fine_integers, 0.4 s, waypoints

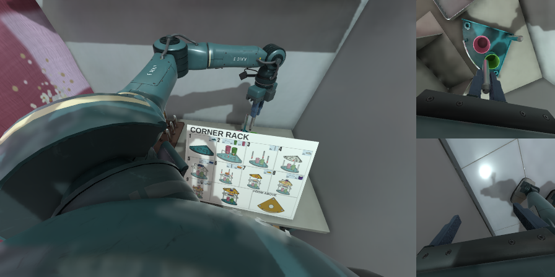R 32 -377 443, 1 -3 -100, -53 85 -3, 110. L 532 320 1037, 0 0 -100, 100 -1 0, 15. Base. Head 52 46. Camera 79 63 1382, 43 55 -72, 78 -62 0
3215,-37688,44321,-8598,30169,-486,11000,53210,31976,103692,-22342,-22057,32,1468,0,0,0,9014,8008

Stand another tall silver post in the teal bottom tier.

3214,-37676,44324,-8595,30167,-483,11000,59299,24690,102696,-22379,-22070,-15,0,8,3,-1,9011,8008
